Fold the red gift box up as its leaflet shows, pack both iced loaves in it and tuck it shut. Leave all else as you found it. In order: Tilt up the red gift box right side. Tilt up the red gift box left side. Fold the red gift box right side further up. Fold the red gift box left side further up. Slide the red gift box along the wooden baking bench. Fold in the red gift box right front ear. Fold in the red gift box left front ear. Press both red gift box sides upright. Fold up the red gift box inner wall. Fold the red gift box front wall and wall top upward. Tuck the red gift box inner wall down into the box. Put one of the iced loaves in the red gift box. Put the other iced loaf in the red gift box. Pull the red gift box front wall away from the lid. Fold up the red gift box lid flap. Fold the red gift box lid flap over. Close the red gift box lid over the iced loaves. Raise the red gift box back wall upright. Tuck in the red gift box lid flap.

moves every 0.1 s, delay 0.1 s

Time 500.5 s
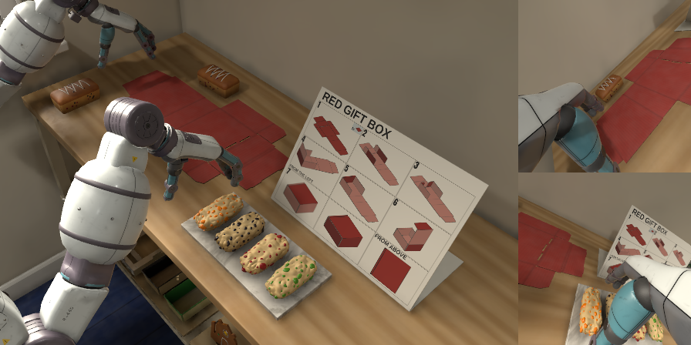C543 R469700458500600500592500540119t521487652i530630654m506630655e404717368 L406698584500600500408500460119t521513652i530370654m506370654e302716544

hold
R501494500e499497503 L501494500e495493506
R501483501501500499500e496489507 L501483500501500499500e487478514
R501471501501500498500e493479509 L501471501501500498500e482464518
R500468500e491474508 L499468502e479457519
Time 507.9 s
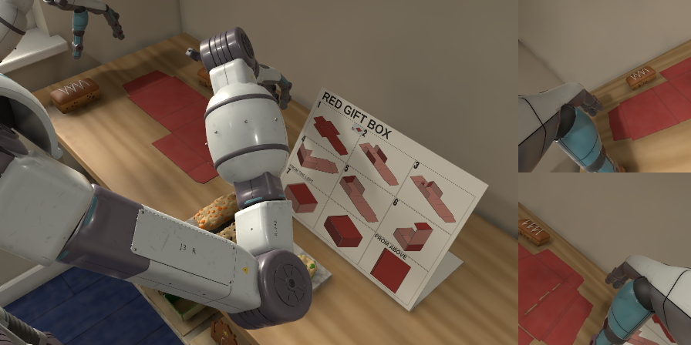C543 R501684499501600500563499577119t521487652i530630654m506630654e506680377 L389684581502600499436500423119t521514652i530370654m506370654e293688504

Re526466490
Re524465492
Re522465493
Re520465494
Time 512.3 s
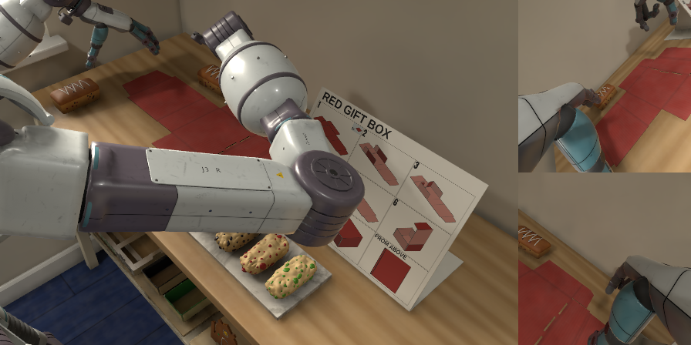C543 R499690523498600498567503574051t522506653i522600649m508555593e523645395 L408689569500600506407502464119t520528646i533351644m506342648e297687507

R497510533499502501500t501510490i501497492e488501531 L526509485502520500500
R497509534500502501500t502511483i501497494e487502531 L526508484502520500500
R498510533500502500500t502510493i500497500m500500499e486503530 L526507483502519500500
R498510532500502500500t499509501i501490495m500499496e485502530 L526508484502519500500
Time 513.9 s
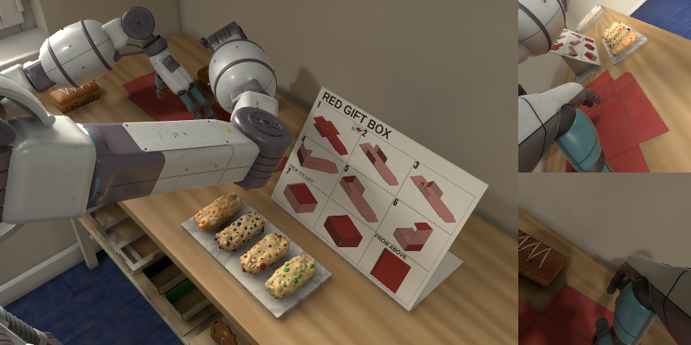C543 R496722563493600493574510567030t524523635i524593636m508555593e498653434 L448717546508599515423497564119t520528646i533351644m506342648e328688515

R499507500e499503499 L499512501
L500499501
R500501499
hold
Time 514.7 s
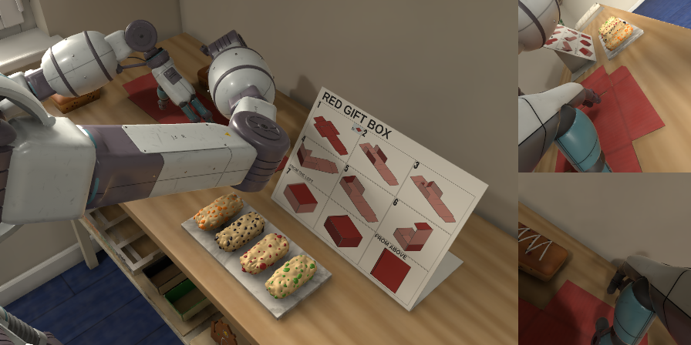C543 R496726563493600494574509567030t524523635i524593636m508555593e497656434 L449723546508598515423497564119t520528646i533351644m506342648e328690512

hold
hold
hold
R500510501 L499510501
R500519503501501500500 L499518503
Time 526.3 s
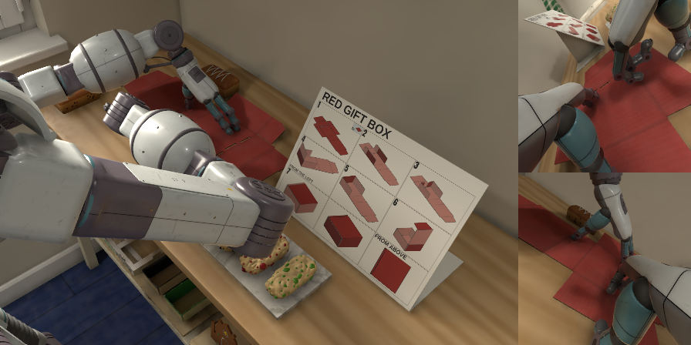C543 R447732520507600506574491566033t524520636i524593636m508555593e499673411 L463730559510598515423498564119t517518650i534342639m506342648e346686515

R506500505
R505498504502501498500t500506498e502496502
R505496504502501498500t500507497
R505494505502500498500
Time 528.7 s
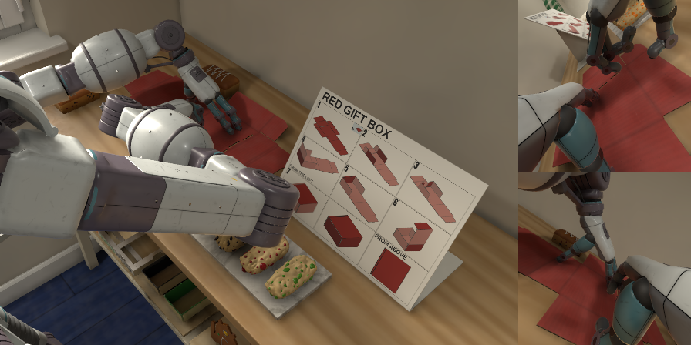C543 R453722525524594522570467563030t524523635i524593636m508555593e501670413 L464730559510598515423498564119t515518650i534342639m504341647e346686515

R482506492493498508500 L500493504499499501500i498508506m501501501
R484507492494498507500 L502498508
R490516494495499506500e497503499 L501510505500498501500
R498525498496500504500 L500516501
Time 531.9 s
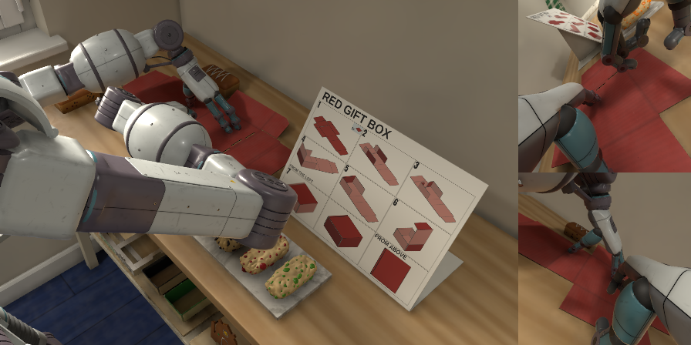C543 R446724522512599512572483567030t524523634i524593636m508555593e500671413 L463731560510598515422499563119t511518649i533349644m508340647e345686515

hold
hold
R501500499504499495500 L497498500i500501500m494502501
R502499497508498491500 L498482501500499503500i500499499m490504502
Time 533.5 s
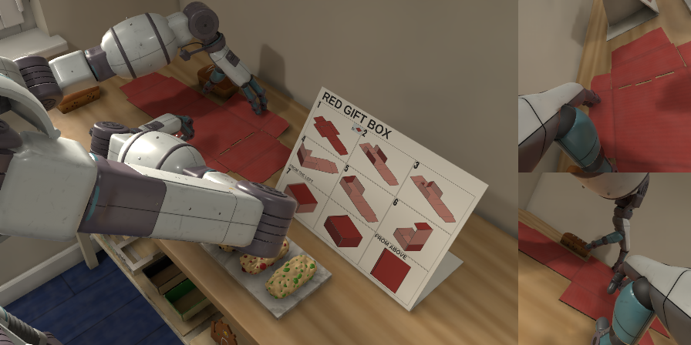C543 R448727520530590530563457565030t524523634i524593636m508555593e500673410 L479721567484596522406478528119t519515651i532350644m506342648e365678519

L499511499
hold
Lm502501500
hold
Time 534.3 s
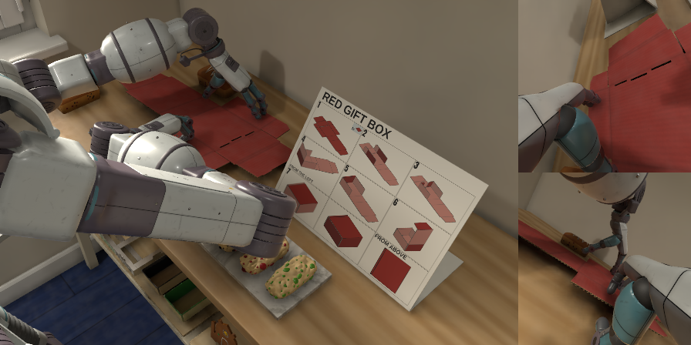C543 R448728520530591530563458565030t524523634i524593636m508555593e500673409 L479725567485596522406479528119t519515651i532350644m507342648e364679518

Lm497501501
Lm497500500
Lm498499499
Lm499499498
R504501503 Lm501499498
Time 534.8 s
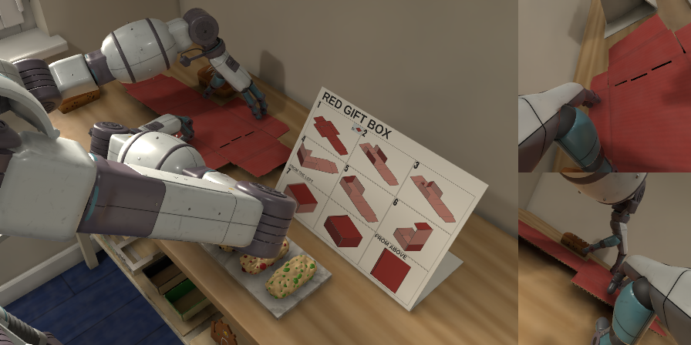C543 R448728520530591530563458565030t524523634i524593636m508555593e500674409 L479725567485596522406479528119t519515651i532350644m504342649e365679518

R510501508 Lm503499498
R515501513 Lm505499499
R517501514e504493502 Lm506500501
R514500511e504494502 L499492500m505501502
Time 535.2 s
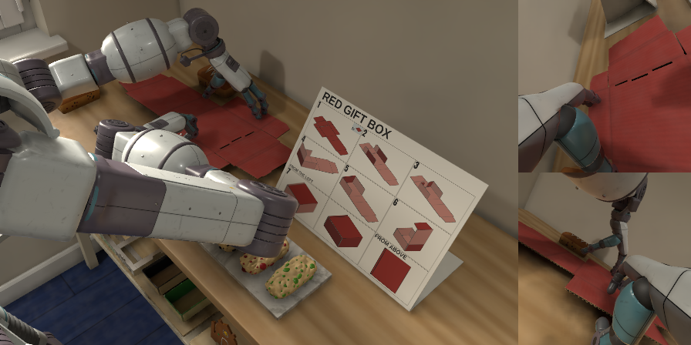C543 R451728523530591530563458565030t524523634i524593636m508555593e501673409 L479725567485596522406479528119t519515651i532350644m506341646e365679518

R508499505e503496501 L498475500m502503504
R502500501 L486470503499503499500m497503504
L466482506498508497500m496501501
L448499510497511495500m496500499
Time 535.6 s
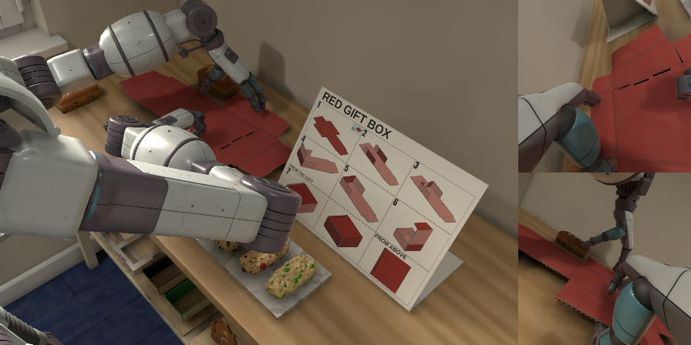C543 R455728526530591530563458565030t524523634i524593636m508555593e502671410 L478717567486596523407479530119t519515651i532350644m510343650e363677520

L441508512496513494500m498499498e448513500
R499500501 L440510513496513493500
L441512512495513494500m500499499
L446514510496512495500
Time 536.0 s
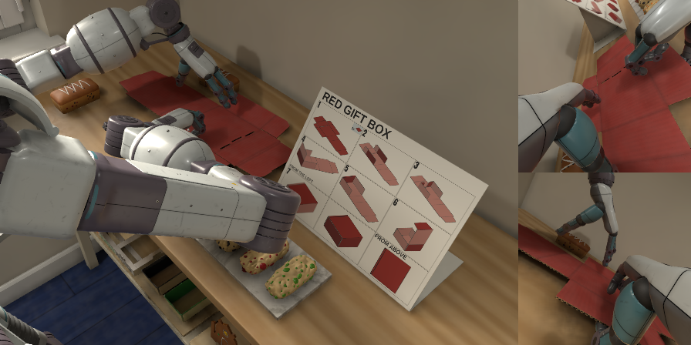C543 R455728526530591530563458565030t524523634i524593636m508555593e502671410 L456718571498598520412489546119t519515651i532350644m506342649e342681521

L455518509497511495500
L468523506497507497500
L484525503498503499500
L497523501
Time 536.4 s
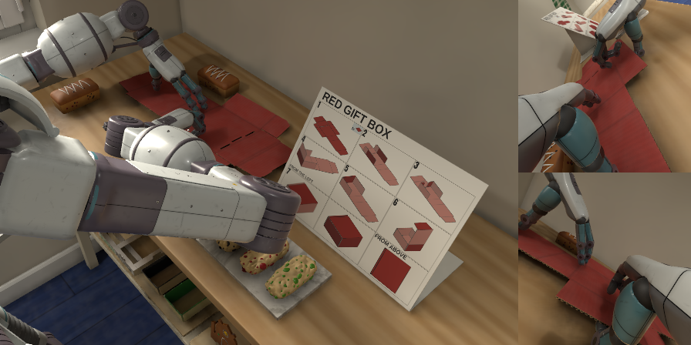C543 R455728526530591530563458565030t524523634i524593636m508555593e502671410 L437725575508598516419497559119t519515651i532350644m506342648e327683519

L501519499
R502496501 L500514499
R503490504499500501500
R506485507498500502500
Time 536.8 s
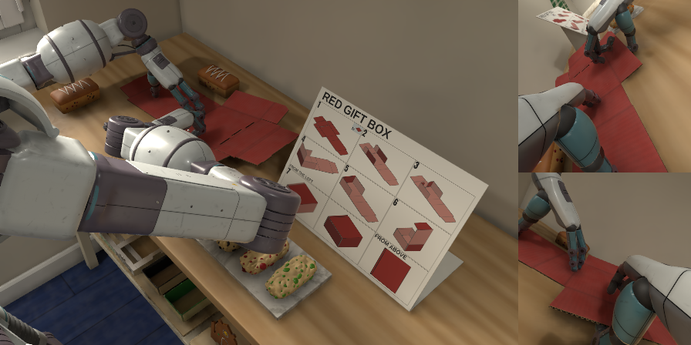C543 R455727525530590530563457565031t524522635i524593636m508555593e502671410 L436730575509598515420498559119t519516651i532350644m506342648e327684518

R509484509t499501500
R512485511 Lm503501501
R513486513t499502499e506489505 Lm504501501
R515488515e506488506
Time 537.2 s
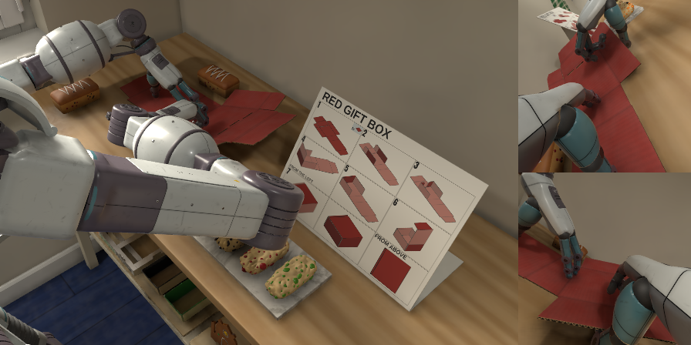C543 R457722528529591529564459565032t524522636i524593636m508555593e503668411 L436730575509598515419498559119t517515651i532350644m504342648e326685518

R516490516e505490505
R515494516e503493504
R516496517t500503498e502493505
R517500518e501494505
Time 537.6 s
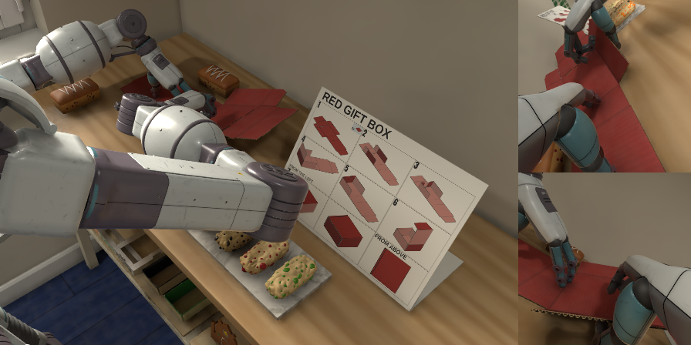C543 R462719533529591529564460565032t523522635i524593636m508555593e505665413 L437730575509598516419498558119t517515651i532350644m503342648e326685517

R518505519498500502500t501503499e500495505
R517509519497501504500e499497506
R515510518497501504500e499497506
R511511514497500503500t503502499 Lm503501500
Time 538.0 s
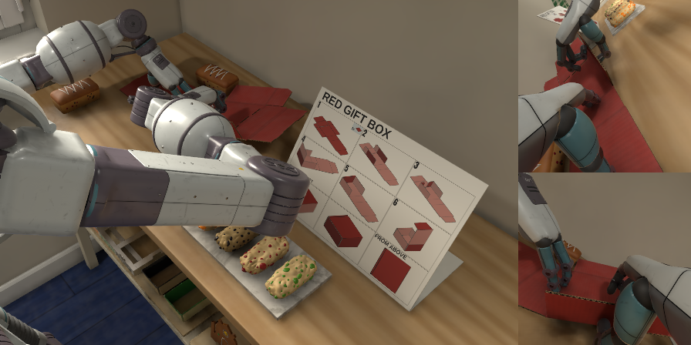C543 R469720539526593526565463566031t521523634i524593636m508555593e505663414 L437730575509598516419498559119t515515651i532350644m504341648e327685517

R509509512498500502500t504502499 Lm505502501
R506503510t505502499 Lm507503501
R502494506500501501500t505502500 Lm509504502
R499480503 Lm510505503
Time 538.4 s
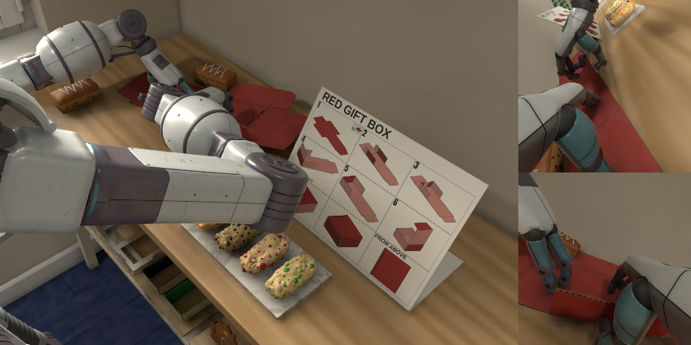C543 R472724542523595523566467568030t522523634i524593636m508555593e505663416 L437730575509598515419498559119t514517650i532350644m504341647e326685517

R498470501t504502499m501499500e506487503 Li501501500m510506504
R499463501e508483504
R500457501e509481505
R509467508497500503500
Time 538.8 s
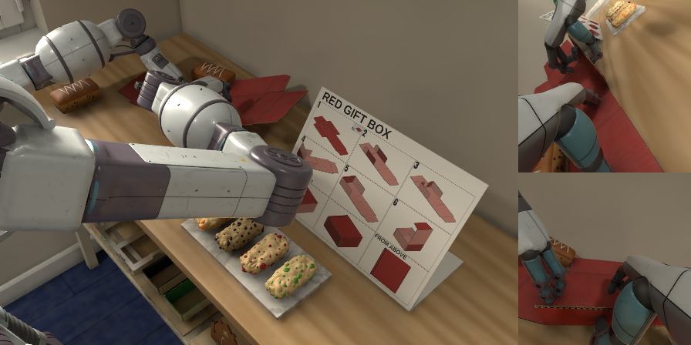C543 R471714542523594524566467567032t526522635i524593636m509555593e507658416 L437730575510598515419500558119t515515651i533352644m509342648e326685517

R522487521492500507500t500503498
R532506530488501511500e498487516 L499512499
R534511534488501512500t498499501m499500500e495487520 Li499501501m490499498
R534511533489500512500t498498501e493487522 Lm488498498
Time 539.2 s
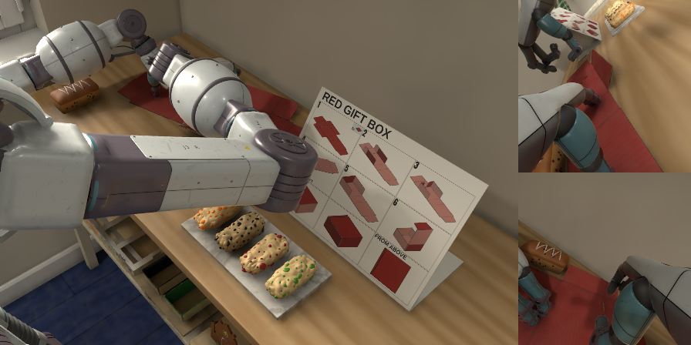C543 R478707548515598514569479570028t526525633i524593636m509554593e508652420 L437730575510598515419499559119t515516650i533351644m511343649e327685517

R533513532489500512500e489489525 Li499500500m488498497
R532517530490500511500e486493526 Lm491500499
R527524527493500508500e483498524 Li502503502m501501501
R521530521496500505500 Li503507504m506501502
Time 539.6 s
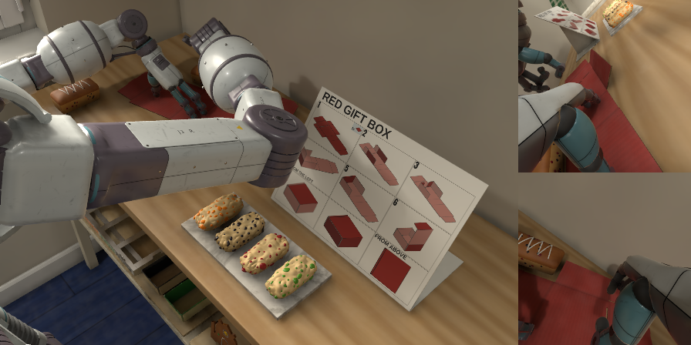C543 R491712560498600498570503571030t524523634i524593636m508554593e504648431 L437731575508598516420497560119t514517650i531351644m498341646e327684518

R515534515
R509529509
R504517504 Li500499499m504501501
Lm506502501
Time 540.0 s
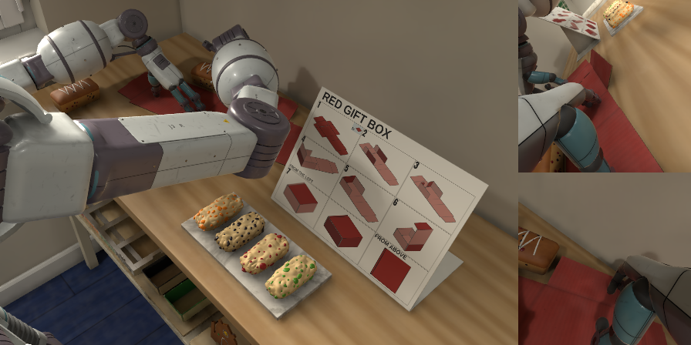C543 R497725566493600493570510571030t524523634i524593636m508554593e497651437 L437730575509598515420498560119t515517650i532352645m503341648e327684518

Li499501501m508503502
L498510500i499507504m508504502
Lm507506503
Li500505503m504507503
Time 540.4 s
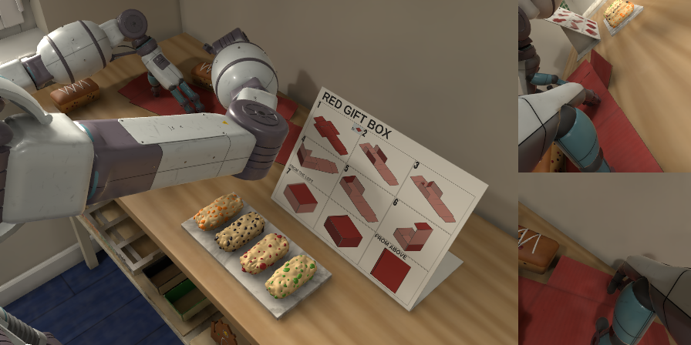C543 R497725567494600494570508571030t524523634i524593636m508554593e496651437 L437730575509598515420498559119t515517650i532352645m508340648e327684518

R501501502
hold
R500501502
hold
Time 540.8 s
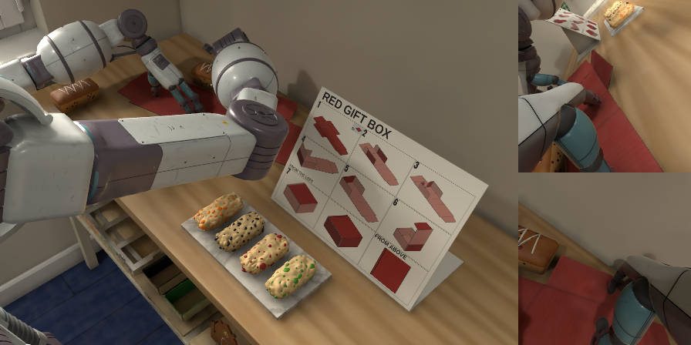C543 R498725567494600494570508571030t524523634i524593636m508554593e496651437 L437730575509598515420499560119t515518650i532353646m510342648e327684518

hold
R500495514499498500500 L498499502500499502500
R498490527499495500500 L499489505500497502500
R490489538499491501500 L504489516501491502500i501496497m493498499
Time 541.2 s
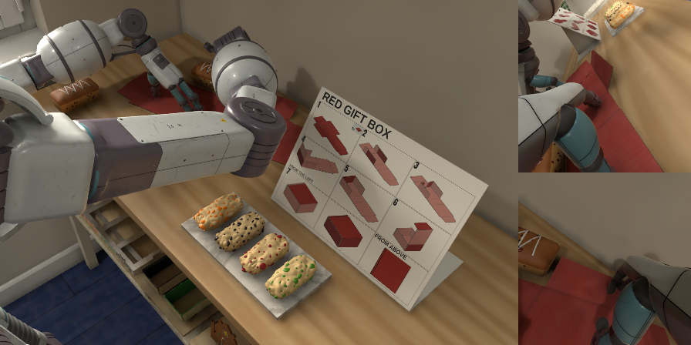C543 R498725570494600493569509572030t524523634i524593636m508554593e495651439 L437729574508599515419498559119t518516651i532355647m512345650e327684518

R483496541499489501500 L508496524501486502500m493495498
R479505540499488500500e457489540 L507508518501488502500i500495497m495496498
R480510537500489500500e455486539 L504516510501493501500i500495497
R485517526501493500500e460490530 L501518503
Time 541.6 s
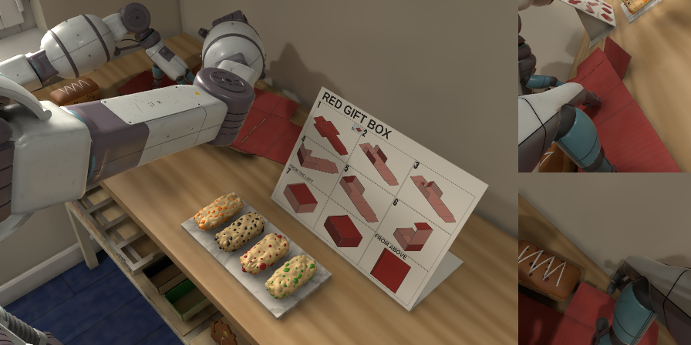C543 R491723586494599490556511582030t524523634i524593636m508554593e481645454 L439729582503599517411495546119t519515651i532354646m505342648e330683520

R489524514e466500520 L500516500500499500500i500494496
R494526504e479508509 L499516499i500493496m501502501
R497521500 Lm501503502
R498512497499500500500 Lm503505503
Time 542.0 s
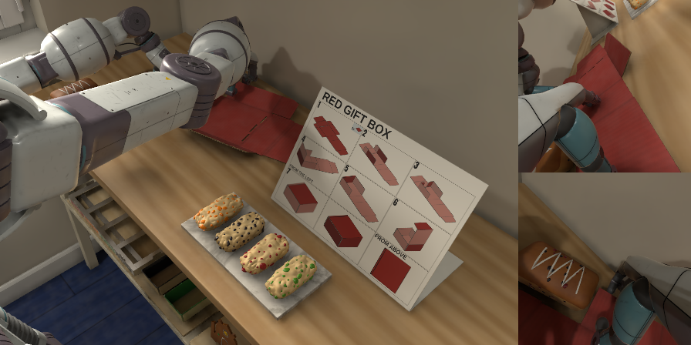C543 R487730591494599491553511584030t524523634i524593636m508554593e466643464 L439730583505598517410497544119t517515651i532350644m505340647e331683519

R497506494498500501500 Li502494495m504506504
R496500494497500502500 Li501497498m504507505
R497497494495500503500 Li500501501m503508505
R498493497493500505500m501501500
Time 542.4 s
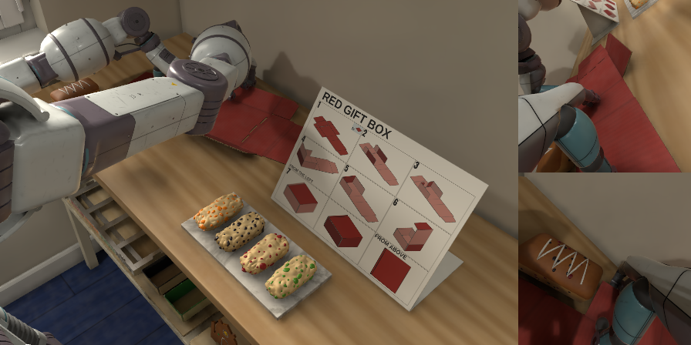C543 R485732588493599488553514584030t524523634i524594636m508554593e469645462 L439730583506598517410498544119t518516651i533346642m506341648e330684518

R498491498491500505500
R498489498491500505500
R498487498491500505500i501496499
R497486496492500505500i501495499
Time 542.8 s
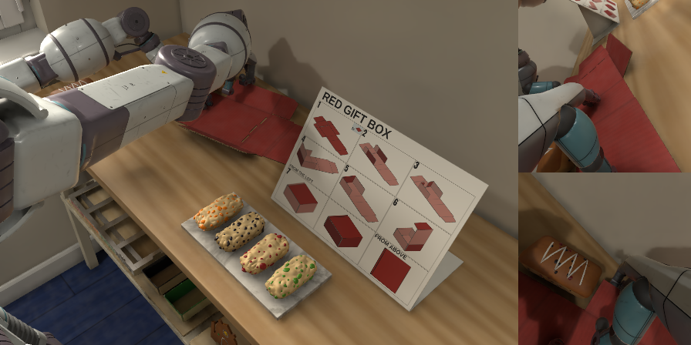C543 R484727586486596477551527582032t524523634i524597637m509555593e463640467 L440730583506598517410498544119t518517650i533348643m507342649e330684518

R496486494493500505500i501494499
R495487493494500504500i501493498m499500500
R495489493494500504500i501492498m499500501
R494490491495500503500i501491498
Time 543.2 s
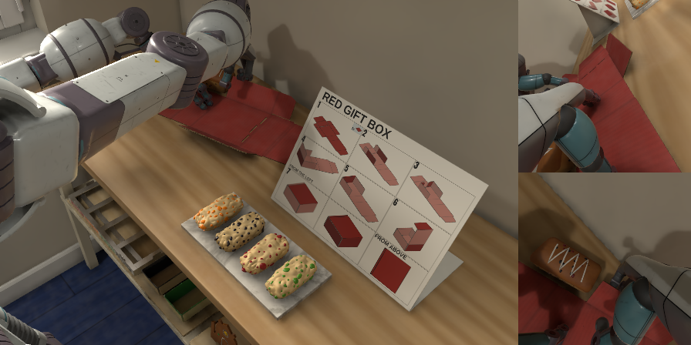C543 R482721583480593468549538578032t524523634i524597637m509554592e460635470 L440730583506598517410498544119t518517650i533348643m507342649e330684518

R493491490496500503500i501491498e529501486
R496495492e525501488 L499515499
Re509498496
hold
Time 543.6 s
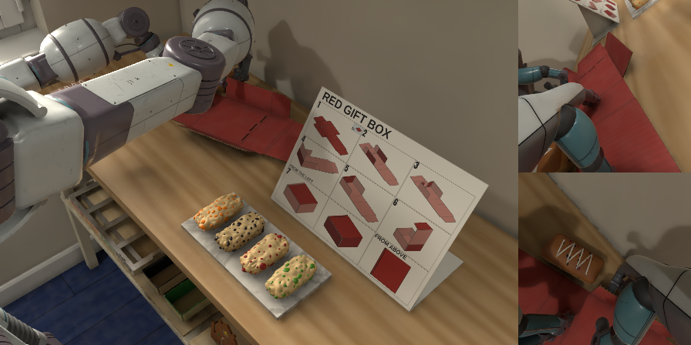C543 R479718579478591464548542577029t524523634i525591636m508554593e468636466 L440730583506598517410498544119t517517650i533348643m507342649e330684518

hold
Ri500497499
Ri500498499
R500501500
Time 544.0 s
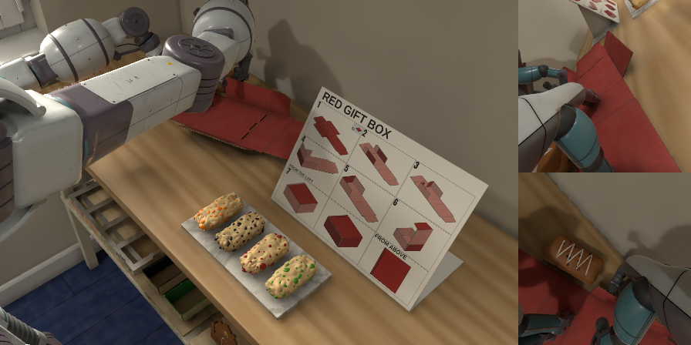C543 R479717579477590464548543577029t524523634i524591636m508554593e468635466 L440730583506598517410498544119t517517650i533348643m507342649e330684518

R496500495i500499499
R493499490
R491501485501500499500e531505479
R491503484502500499500i500498500e531505478
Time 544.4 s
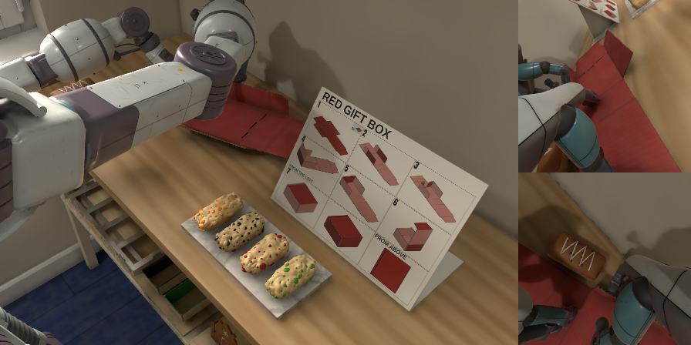C543 R477717576478591464548542577030t524523634i524593636m508554593e474637463 L440730583506598517410498544119t517517650i533348643m507342649e330684518

R490507484502500499500
R490511484503500499500
R490513486503500499500
R492512488503500499500
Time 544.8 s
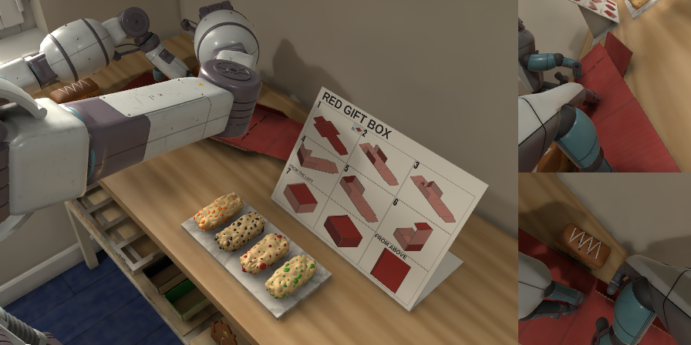C543 R473719569481593469549537579030t524523634i524593636m508554593e485640453 L440730583506598517410498544119t517517650i533348643m507342649e330684518

R493513491502500499500
R494512492501500499500
R496505495i500496501
R498496499
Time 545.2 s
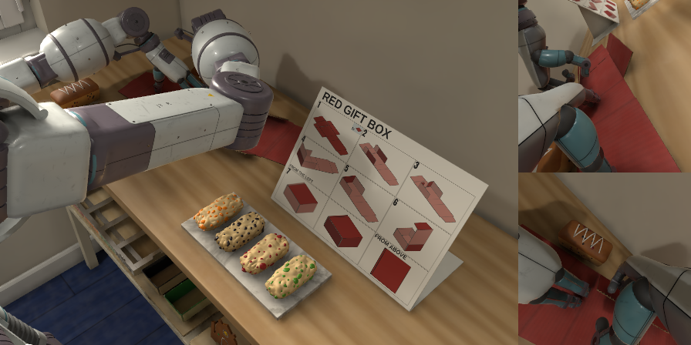C543 R471721566483595474551531580031t524523634i524596635m508554593e490643448 L440730583506598517410498544119t517517650i533348643m508342649e330684518

R500482502i500494501
R501470504e507482503
R503461505i500496500e508477502
R501463501501500500500i500501500e510481498
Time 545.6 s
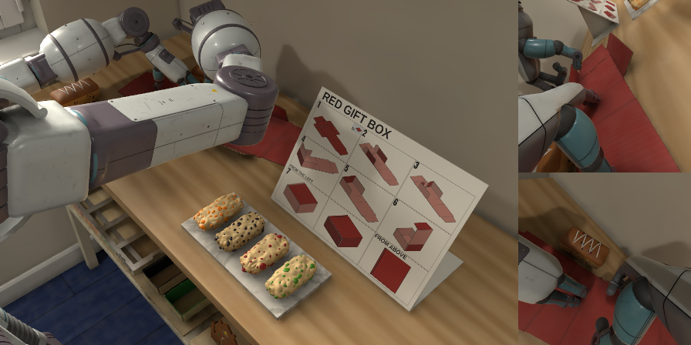C543 R471712566483595473550532580029t524523634i524590636m508554593e493640448 L439730583506598517410498544119t517517650i533348643m508342649e330684518

R493479488506500496500i500503500e520493482
R484497475511500492500e528505469
R479508468514500491500e528512464
R480507468515500491500e524513465
